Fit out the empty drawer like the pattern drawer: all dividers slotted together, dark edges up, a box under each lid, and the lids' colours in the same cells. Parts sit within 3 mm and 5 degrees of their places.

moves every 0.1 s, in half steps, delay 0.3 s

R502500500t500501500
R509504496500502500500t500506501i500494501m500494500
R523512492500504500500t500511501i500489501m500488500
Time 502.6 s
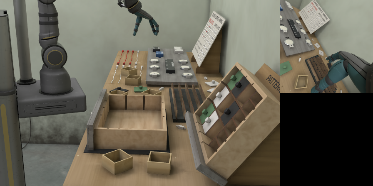C520 R507579668500600500595500531080t513490603i518589604m503589605e407533639

R542524484500506500500t500515501i500488501m500488500
R557534479500510500500t500513500i500489500m500488500
R571544475500512500500t500511500i500489500m500488500
R580548473500514500500t500512500i500489500m500488500
R588552471500516500500t500513500i500489500m500488500
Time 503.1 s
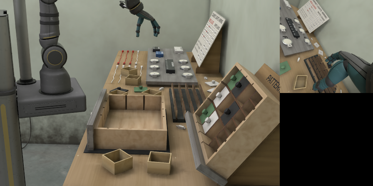C520 R510580667500600500596500529066t513500605i518579606m503579605e409533640

R590552469500516500500t500511500i500488500m500488500
R592552468500516498500t500505499i500496499m500498499
R590552469500516498500t502519495i500487497m500493498
R590552469500516498500t500502500i500497500m500497500
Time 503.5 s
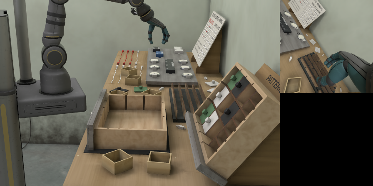C520 R522588663499600500598501522038t513514605i518565606m503565605e421534643

R589554467500516498500t501509498i500492499m500495500
R589554467500516498500t502520492i499484495m500491498
R589554467500516498500t499495501i500503500m500500501
R589552467500516498500m500502501
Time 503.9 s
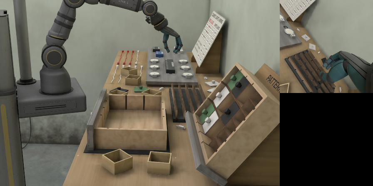C520 R538597657499600500599501513014t514528603i518554604m503557604e435538645

R588554469500514498500
R586558470500512498500i500504501
R580564473502510500500m500501500
R573568476
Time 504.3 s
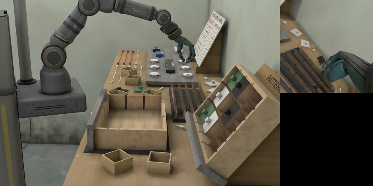C520 R553606652499600499600501503012t513529603i517553604m503555605e450547647

R563568480
R552562484500500498500
R540550486
R527534491
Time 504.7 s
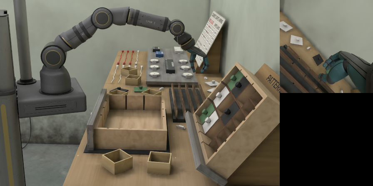C520 R567617647499600500600501497022t512522604i518557605m503556605e463562646

hold
hold
hold
hold
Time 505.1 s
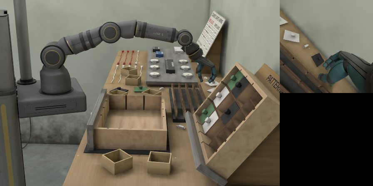C520 R575627645499600500600501497022t512522604i517557605m503557605e471575644

hold
hold
R502498500
hold
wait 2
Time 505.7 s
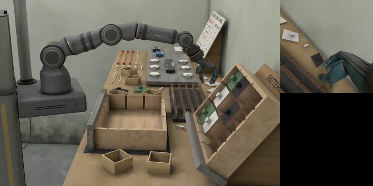C520 R575627644499600500600501497022t512522604i517557605m503557605e471576643

R500500498m500499500
R498504498t500501500i500501500
R498512498t501511498i500494499m500496499
R498520498t500502500i500499500m500498500
R498526500t501506498i500496499m500497499
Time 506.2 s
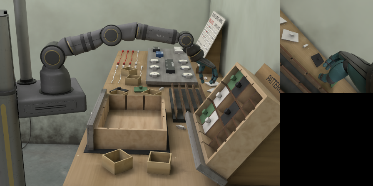C520 R576627644499600500600501497022t512522604i517557605m503556605e471577643

R498530498t502519493i500488496m500493498
R498534498t500501500i500499500m500499500
R498536498t501509497i500494498m500496499
R498540498t499488504i500506503m500504502
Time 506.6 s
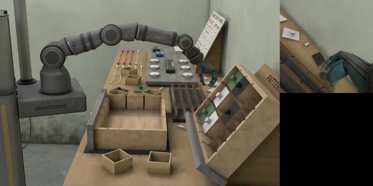C520 R575631644499600500600501497012t513528603i518553604m503553605e471577643

R496540499m500503501
R498538498
R498536498i500502500
R500532500
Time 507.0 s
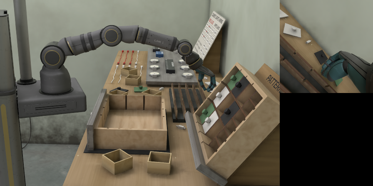C520 R575637644499600500600501497005t513532602i518550604m503551605e471577644

R500528500
R500522500
hold
hold
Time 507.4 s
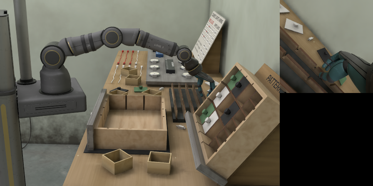C520 R575643644499600500600501497015t513525604i518553605m503553605e472579644

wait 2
Rt500505500i500496500m500495500
hold
Rt500505500i500496500m500495500
Rt500505500i500495500m500495500
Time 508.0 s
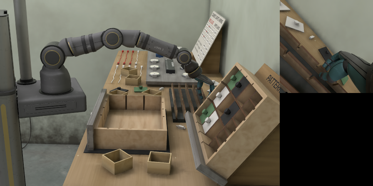C520 R575646644499600500600501497015t513525604i518553605m503553605e472580644

Rt500505500m500495500
Rt500503500i500495500m500497500
Rt500500499i500496500m500500499
Rt502517493i499490496m500494497
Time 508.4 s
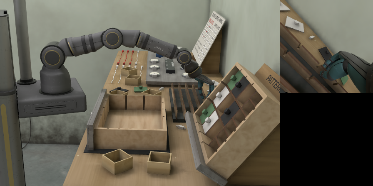C520 R575646644499600500600501497005t513530605i518549605m503548605e472580644

Rt504532483i498482490m501489494
Rt506541473i498475484m501485492
hold
hold
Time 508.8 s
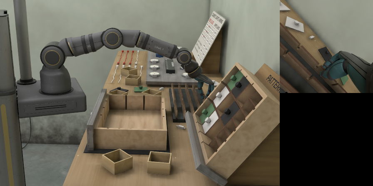C520 R575646644499600500600501497002t513531605i518545606m503546605e472580644

R500486500t506538475
R498472500
R498454500
R498444500
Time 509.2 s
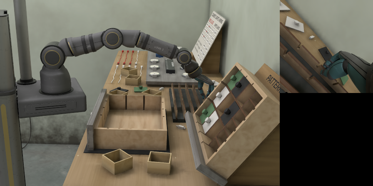C520 R575646644499600500600501497000t513534604i518545605m504546605e472580644

R500432498
R498424498
R491420496
R483422495
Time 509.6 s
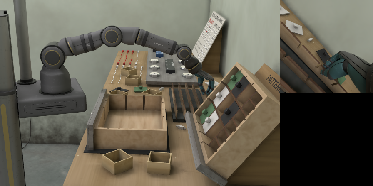C520 R574640644500600500600500497000t513534604i518545605m504546605e471577644

R469430487
R457440480
R443460470
R436478463500500500500
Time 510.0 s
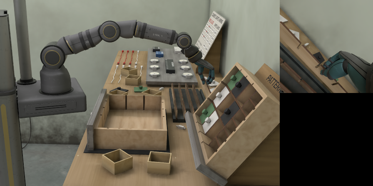C520 R573627644500600500600500497000t513534604i518545605m504546605e469572643

R430492462
R429496460
R429496458500500500500
R431498458
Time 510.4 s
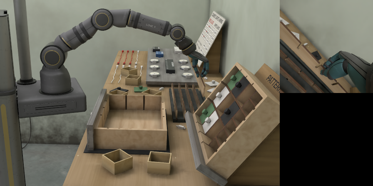C520 R565619639500600500600500497000t513534604i518545605m504546605e461559642

R431498456
R431498456500500500500
R431498456
R431498456
